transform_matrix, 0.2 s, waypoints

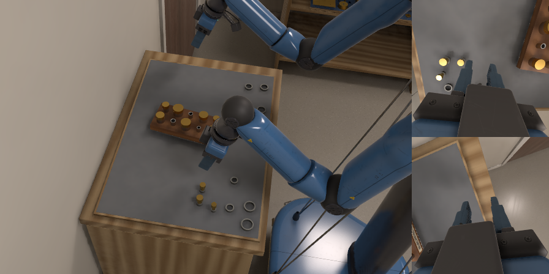R 611 -359 114, 34 -5 -94, -16 -99 0, 40. L 508 107 98, 28 -5 -96, -16 -99 1, 31. Base. Camera 435 811 1070, 7 -62 -78, -99 -16 4
right matrix: 0.929 -0.157 0.335 0.611 -0.149 -0.988 -0.048 -0.359 0.339 -0.005 -0.941 0.114; gripper: 0.040
left matrix: 0.946 -0.156 0.284 0.508 -0.147 -0.988 -0.052 0.107 0.288 0.008 -0.957 0.098; gripper: 0.031
base: 0.000 0.000 0.000

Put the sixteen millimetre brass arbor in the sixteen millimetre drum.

right matrix: 0.929 -0.157 0.335 0.611 -0.149 -0.988 -0.049 -0.358 0.339 -0.004 -0.941 0.114
left matrix: 0.948 -0.155 0.279 0.509 -0.149 -0.988 -0.044 0.154 0.282 0.000 -0.959 0.095
